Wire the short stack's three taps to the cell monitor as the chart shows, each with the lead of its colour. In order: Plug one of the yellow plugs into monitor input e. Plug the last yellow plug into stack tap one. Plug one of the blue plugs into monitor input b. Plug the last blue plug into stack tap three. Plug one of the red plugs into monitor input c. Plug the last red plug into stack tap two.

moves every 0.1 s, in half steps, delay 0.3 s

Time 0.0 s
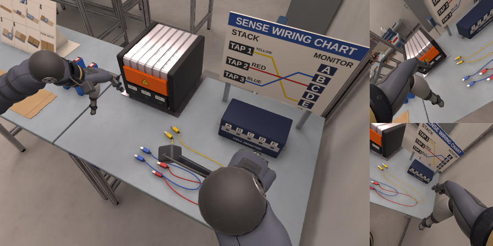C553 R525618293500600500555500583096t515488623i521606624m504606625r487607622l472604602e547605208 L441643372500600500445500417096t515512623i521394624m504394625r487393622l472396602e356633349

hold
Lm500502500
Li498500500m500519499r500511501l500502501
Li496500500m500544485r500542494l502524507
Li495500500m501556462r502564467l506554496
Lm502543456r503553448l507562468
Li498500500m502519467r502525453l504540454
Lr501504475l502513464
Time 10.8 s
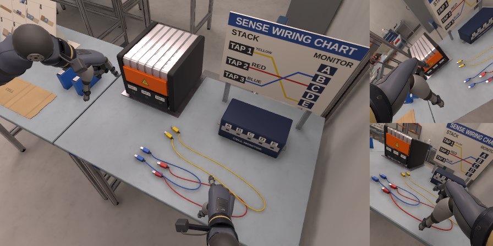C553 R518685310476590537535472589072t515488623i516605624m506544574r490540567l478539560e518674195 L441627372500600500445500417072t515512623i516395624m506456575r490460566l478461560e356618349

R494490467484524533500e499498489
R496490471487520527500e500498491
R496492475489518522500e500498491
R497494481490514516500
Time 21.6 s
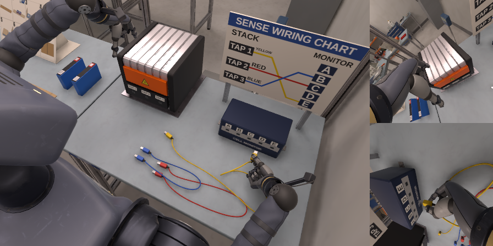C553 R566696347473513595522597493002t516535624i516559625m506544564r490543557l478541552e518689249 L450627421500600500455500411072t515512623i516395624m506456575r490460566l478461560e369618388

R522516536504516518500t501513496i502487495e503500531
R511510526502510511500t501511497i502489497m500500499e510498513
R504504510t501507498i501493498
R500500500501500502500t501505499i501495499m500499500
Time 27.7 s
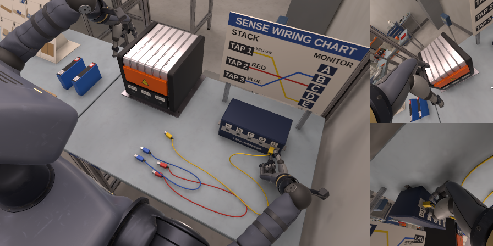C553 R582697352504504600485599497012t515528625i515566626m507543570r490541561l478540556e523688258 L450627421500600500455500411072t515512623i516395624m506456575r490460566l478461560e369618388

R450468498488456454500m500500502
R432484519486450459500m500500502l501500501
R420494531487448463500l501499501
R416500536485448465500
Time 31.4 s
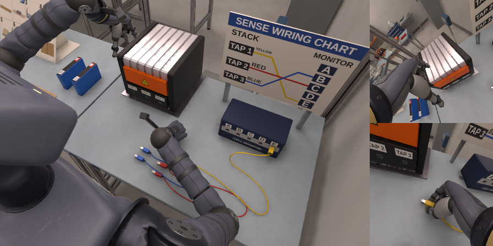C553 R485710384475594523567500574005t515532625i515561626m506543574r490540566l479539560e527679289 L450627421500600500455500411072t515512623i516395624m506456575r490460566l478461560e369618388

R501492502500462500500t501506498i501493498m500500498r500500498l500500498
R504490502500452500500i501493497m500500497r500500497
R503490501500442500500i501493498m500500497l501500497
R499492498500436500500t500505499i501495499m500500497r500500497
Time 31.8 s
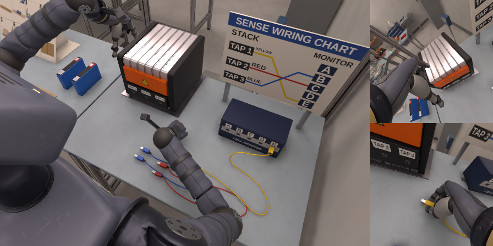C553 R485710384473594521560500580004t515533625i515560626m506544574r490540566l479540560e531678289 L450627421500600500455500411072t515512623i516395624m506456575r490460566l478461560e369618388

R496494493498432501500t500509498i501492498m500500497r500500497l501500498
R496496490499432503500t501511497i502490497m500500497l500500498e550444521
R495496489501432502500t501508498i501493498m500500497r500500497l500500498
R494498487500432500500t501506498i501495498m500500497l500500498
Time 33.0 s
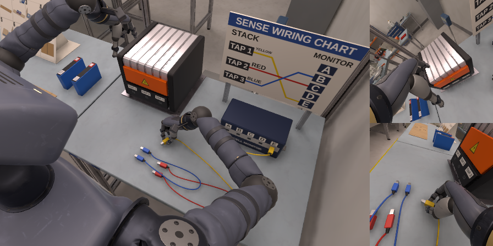C553 R482708377477594475427500568004t515533624i516559625m507544568r490541560l478540555e548655304 L450627421500600500455500411072t515512623i516395624m506456575r490460566l478461560e369618388

R489502483500432500500t500508498i501492498m500500497
R491506485499436498500t500506498i501494498m500500497r500500497l500501498
R491508489499444498500t500505499i500495499r500501498
R493508493500454500500t500503499i500496499m499500500r500501500
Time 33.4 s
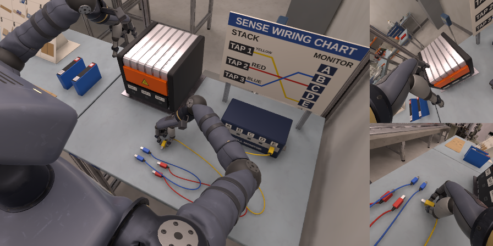C553 R480708373492594467403500523003t515534624i516559625m507544569r490541561l479540555e539653314 L450627421500600500455500411072t515512623i516395624m506456575r490460566l478461560e369618388

R496508493500466500500i500497499m500500502r500500501l500500501
R497508495500476500500t500502499i500498499m500500503r500499503l501499502
R499504498500486500500m500500503r500499503l501499503
Rt500502500m500500503
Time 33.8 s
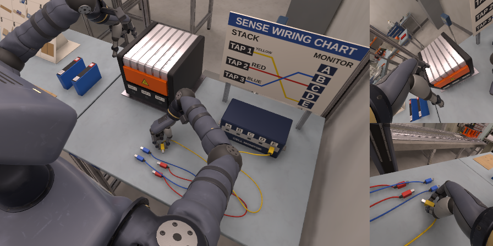C553 R479709370507594467402500480003t515534624i516559626m507544566r490542558l478541553e527650323 L450627421500600500455500411072t515512623i516395624m506456575r490460566l478461560e369618388

Rt501505499i501495499
Rt501509498i502491498m500500499r500501499l500500499
Rt501507498i501494498m500500498r500500498 Lt500496501i500504501
Rt500502499i500498499m500500499r500500499 Lt500488501i500511501
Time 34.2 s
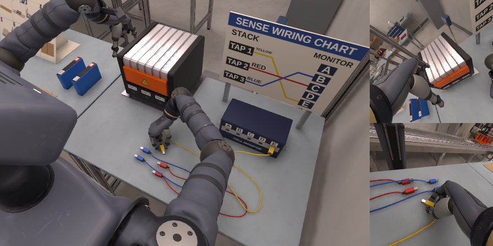C553 R479710370510594468405500469004t515533624i516559625m506544569r490541562l479540556e524650326 L450627421500600500455500411072t515512623i516395624m506456575r490460566l478461560e369618388

Rt499498500i499502500m500500501r500499501l500500501 Lt500489501i500512501
Rt500497500i500503500r500500501 Lt500487500i500514500
Rt500496500i500504500r500500501 Lt499488500i499513500
Rt500495500i499505500 Lt499487500i499513500
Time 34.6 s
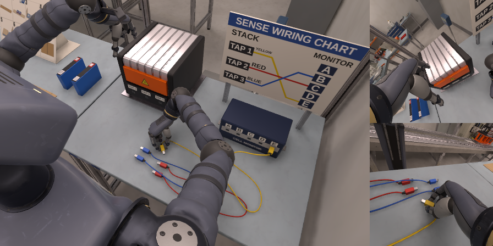C553 R479710370510594468405500469003t515534624i516559625m507544569r490541561l479540555e524650326 L450627421500600500455500411065t515508624i516400625m506456575r490460566l478461560e369618388

Ri499505500m500500502r500500502l500500501 Lt500486500i500513500
Rl500500502 Lt500488500i500512500
Ri500502500m500499503r500500502 Lt500490500i500512500
Rm500500502r500500502 Lt500491500i500504500
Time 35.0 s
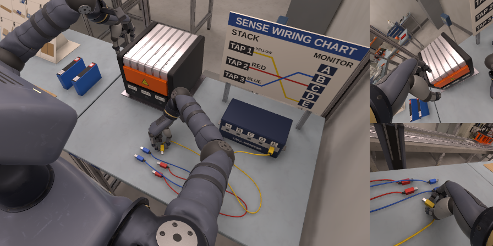C553 R479710370510594468405500469009t515529624i516563625m507544570r490541562l478540556e524650326 L450627421500600500455500411040t515492624i515417625m506456575r490460566l478461560e369618388

Rl500500501 Lt500492500i500505500
Rm500500501r500500502 Lt501500500m500500499
Lt501497499i501509499m500500498r500499498l501499499
Lt500499500i500501500m500501500r500499500l501500500
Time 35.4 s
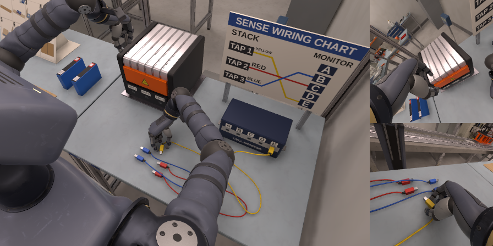C553 R479710370510594467405500469013t515527624i515566625m507543573r490541564l478540558e524650326 L450627421500600500455500411021t514479624i515430625m506456575r490460566l478461560e369618388

Rl501499501 Lt500493499i500505499m500500499r500500499l500500499
Lt500499500i499498500m500500501r500500501l500500501
L501502497t500498500i500503500l500500499
L507516489497506495500t500501501i500498501l500500501
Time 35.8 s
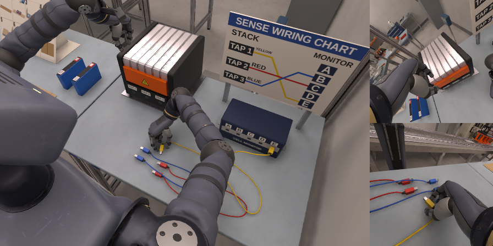C553 R479710370510594467405500469013t515527624i515566625m507543574r490541566l478540559e524650326 L450627421500600500455500411014t515475624i516435625m506456573r490459565l479461559e369618388

L513534480495514492500
L519552470492520486500t500501500
R499496498 L523564462489524483500
R499476498 L527578453486530481500
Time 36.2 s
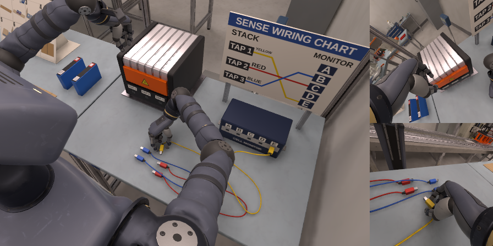C553 R479710370510594468405500469013t515527624i515566625m507543574r490541566l479539560e524650326 L451628420502600499453500412011t515472624i515435625m506456574r490460566l479461559e368619387

R503452501500502500500e524478501 L533588447485534479500
R514432503499514498500 L536594447482534478500
R528426504500528496500 L539594445478534480500
R547440508499546494500 L539594445477536481500
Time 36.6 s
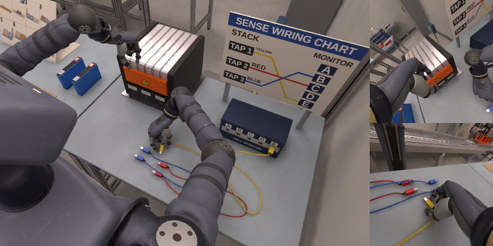C553 R478708369510594468405500469013t515527624i515566625m507543574r490541566l479539560e525649325 L456642411512599490437499422013t515473624i516434626m506456574r490459566l478461560e363628384

R562458513496560493500 L539596445477536481500
R569466513494568494500 L540598447476534484500
R568468512494570494500e572486446 L540596447475534487500
R568468512493570493500e566480447 L538594448475534490500
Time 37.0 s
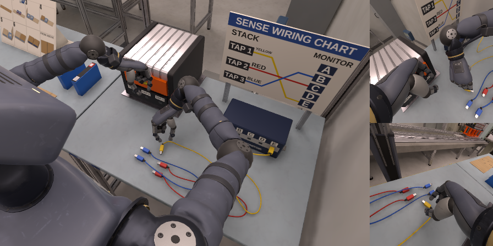C553 R484694371506594466401503489013t515527624i515566625m507543574r490541566l479539560e537644322 L465663399521593470419500442013t515473624i516434626m506456574r490459566l478461560e360640378

R568466512491568494500e559480447 L535592450475532490500
R568468512492568495500 L527586460479528492500
R567468510493568497500 L516574469485522495500
R560470510492562498500 L509558476489516497500
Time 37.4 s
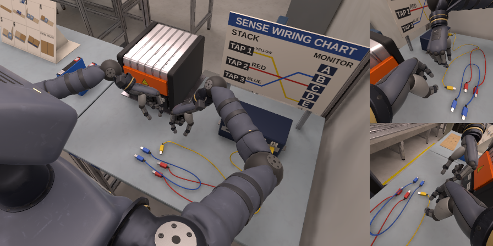C553 R499686373492592462409509540013t515527624i515566625m507543574r490541566l479539560e552641311 L473684386519583448406499465013t515473624i516434626m506456574r490459566l478461560e368653375

R552474508492554498500 L504544483492510498500
R541478505494542499500 L500524493
R531484504497532499500 L499508498
R515492502498518501500
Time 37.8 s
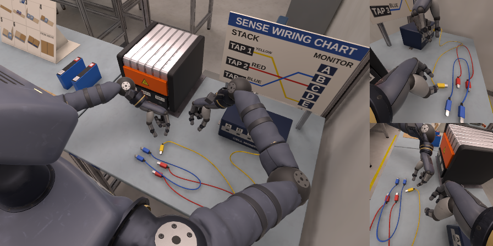C553 R513679376475590465440514579013t515527624i515566625m507543574r490541566l479539560e562637299 L478700378512574434402500482013t515473624i516434626m506456574r490459566l478461560e377662371

hold
R500500500
hold
L500500500500502500500
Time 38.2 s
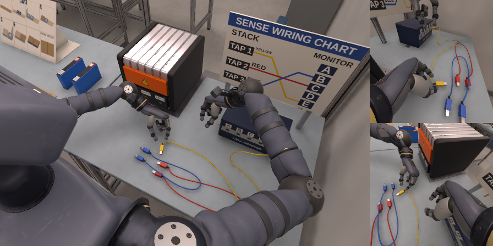C553 R519676377467589469461517591013t515527624i515566625m507543574r490541566l479539560e566635294 L478703377511573433401500484013t515473624i516434626m506456574r490459566l478461560e378663370

L501500497503506501500
L501500494508512502500
L503500493513518502500
L504500491514522500500
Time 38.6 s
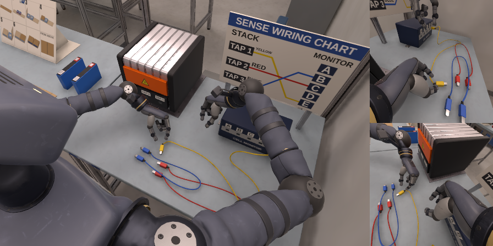C553 R519676377467589469461517591013t515527624i515566625m507543574r490541566l479539560e566636294 L478703377511573433401500484013t515473624i516434626m506456574r490459566l478461560e379663370

L503502486514524500500e517488513
L502506485514524500500
L499518484509516499500
L498528482504508500500
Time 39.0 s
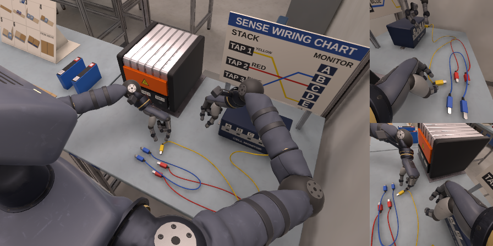C553 R519676377467589469461517591013t515527624i515566625m507543574r490541566l479539560e566636294 L478704376502579438400500497013t515473624i516434626m506456574r490459566l478461560e382662372

L498530485
L499524491
hold
hold
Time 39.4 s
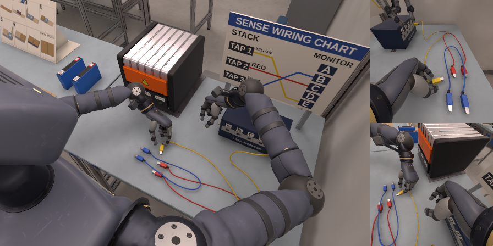C553 R520676377467589469461517591013t515527624i515566625m507543574r490541566l479539560e566635294 L478707373495583444400500509013t515473624i516434626m506456574r490459566l478461560e384662373

L500500500t500496500i500505500
Lt500495500i500506500
Li500506500
Lt500496500i501506500
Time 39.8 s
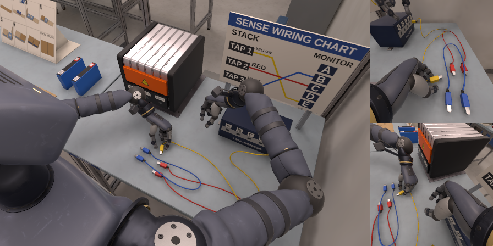C553 R519676377467589469461517591013t515527624i515566625m507543574r490541566l479539560e566635294 L477711371495583444400500510013t515473624i516434626m506456574r490459566l478461560e384663372

Lt500496500i501506500
Li501506500
Lt500498499i500504498l501500499
Lt500492497i501509496m500500498r500500498l501500498
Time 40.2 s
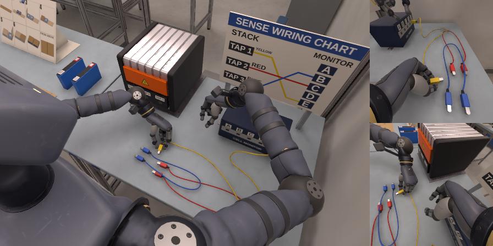C553 R519676377467589469461517591013t515527624i515566625m507543574r490541566l479539560e566635294 L477711371495583444400500510005t515468624i516440626m506456574r490459566l478461560e384663372

Lt501487495i502513494m500500497r500500497l501500497
Lt501485495i502513495
Lm500500497r500500497l501500497
Lm500500497r500500497
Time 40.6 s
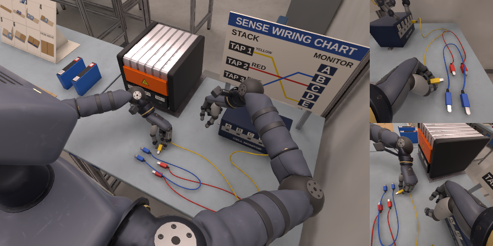C553 R519676377467589469461517591013t515527624i515566625m507543574r490541566l479539560e566635294 L477711371495583444400500510003t515468624i516443625m506456574r490460566l479461559e384663372

Lm500500497l501500498
Lm500500497r500500497l500500498
hold
L500496500500498500500m500500497r500499497l500500498
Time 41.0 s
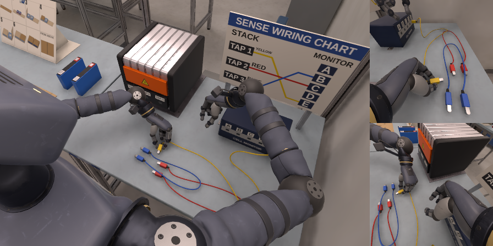C553 R519676377467589469461517591013t515527624i515566625m507543574r490541566l479539560e566635294 L477711371495583444400500510002t515467624i516443625m506456570r490460562l479461556e384663372

L500482500499492503500
L498464501500482504500t502487496m500500497r500499498l500499498
L497450502501470509500
L492444505498460513500m500500497r499499498
L484452512494450518500
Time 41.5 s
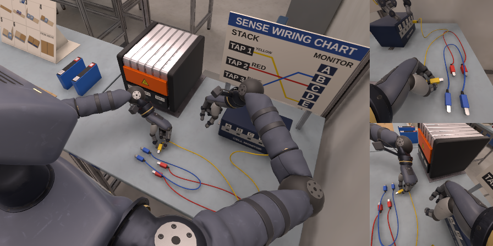C553 R519676377467589469461517591013t515527624i515566625m507543574r490541566l479539560e566635294 L477709371495583444400499507002t515467624i516443625m506456566r490459558l479461553e383663372

L477468519492442521500m500499498r499499499l500499499
L473480524488438522500
L471486525485436521500
L471488525482434521500
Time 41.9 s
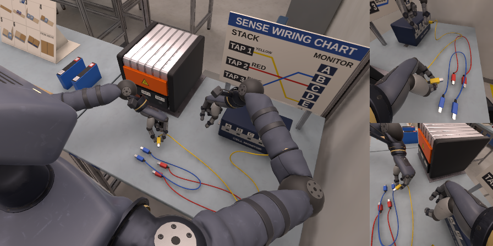C553 R519676377467589469461517591013t515527624i515566625m507543574r490541566l479539560e566635294 L476698373504582443403489478002t515467624i516443625m507456563r490458557l479460552e374658373

L469488526478434518500
L467490527475436516500e466484495
L467492530473436514500
L463494532471438511500
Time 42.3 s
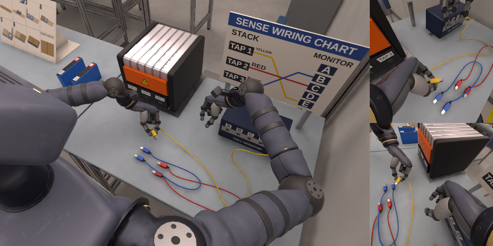C553 R519676377467589469461517591013t515527624i515566625m507543574r490541566l479539560e566635294 L470694378520578440428471438003t515467624i516443625m507455562r490458556l478459551e364654372

L461496531469438507500
L459498533466438502500
L457500534465440501500
L456504535463442497500
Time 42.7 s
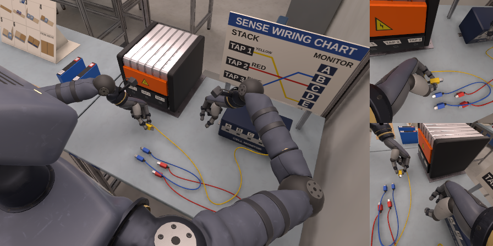C553 R519676377467589469461517591013t515527624i515566625m507543574r490541566l479539560e566636294 L463692385542569441467450420003t515467624i516443625m507455562r490458556l478459551e357651370

L454506536464442492500
L452506537464442487500
L452508537464442484500
L452510537465444482500
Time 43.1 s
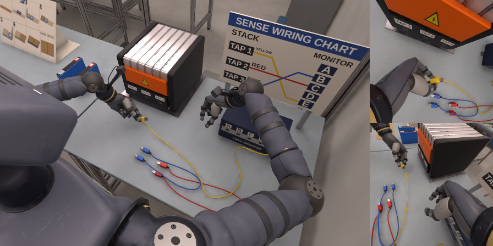C553 R519676377467589469461517591013t515527624i515566625m507543574r490541566l479539560e566636294 L455692393567554450504429429003t515467624i516443625m507455562r490458556l478459551e349649366

L452510537466444479500e462476472
L452510537469444477500e463474474
L454510536473444475500
L464512537474444474500
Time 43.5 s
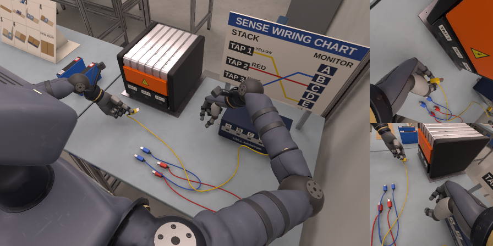C553 R519676377467589469461517591013t515527624i515566625m507543574r490541566l479539560e566636294 L445693402590533473520412457003t515467624i516443625m507455562r490458556l478459551e340646359

L478514540474446474500
L495518541478454476500
L510520543483462480500
L518518536486472485500
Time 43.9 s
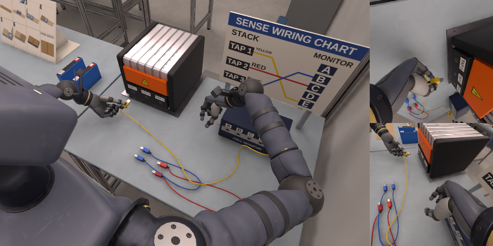C553 R519676377467589469461517591013t515527624i515566625m507543574r490541566l479539560e566636294 L436694412599513509514402486003t515467624i516443625m507455562r490458556l478459551e333642354

L516512525491482489500
L508506514497490495500
L502502503
hold
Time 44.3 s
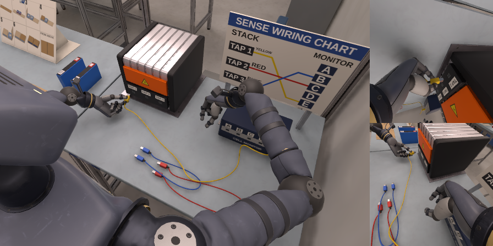C553 R519676377467589469461517591013t515527624i515566625m507543574r490541566l479539560e566636294 L437698421593501537500400503003t515467624i516443625m507455562r490458556l478459551e336648353

hold
L503502505495500503500
L505504508493500504500
L506502510493500504500
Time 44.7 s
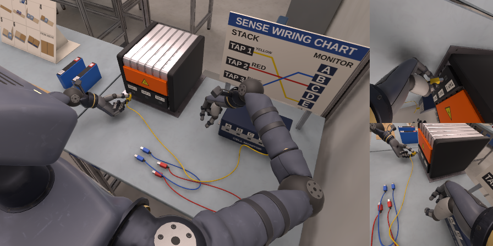C553 R519676377467589469461517591013t515527624i515566625m507543574r490541566l479539560e566636294 L438698423591500541497400504003t515467624i516443625m507455562r490458556l478459551e338650353

L506502510
L506500510498500501500
L504500507
L505500504
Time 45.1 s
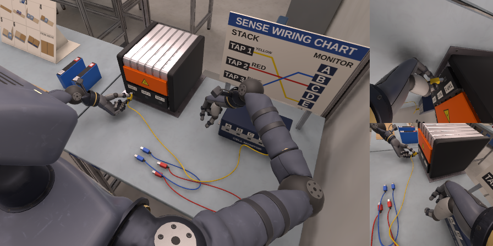C553 R519676377467589469461517591013t515527624i515566625m507543574r490541566l479539560e566636294 L439699425591503541500400509003t515467624i516443625m507455562r490458556l478459551e339651355

L506500501
L506500501497504499500
L502500503497508499500
L498500508496514498500
